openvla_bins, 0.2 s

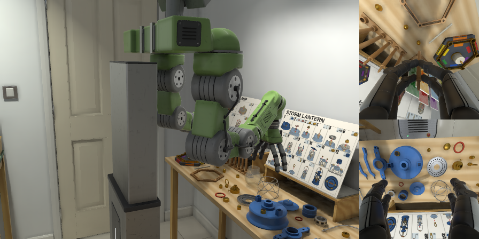R 367 178 1235, -2 98 20, -39 -19 90, 126, tips 18 -74 147, 18 74 147, -18 74 147, -18 -74 147. L 224 114 1741, 7 90 43, -95 -7 30, 0, tips 18 4 146, 18 -7 146, -18 -11 146, -18 11 146. Base. Camera 1431, 2 -98 -20

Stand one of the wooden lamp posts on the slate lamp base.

128 128 128 128 128 128 255 128 128 128 128 128 128 128 128 128 128 128 128 107 122 159 128 120 125 1 128 128 128 128 128 128 128 128 128 128 128 128 128 128 128
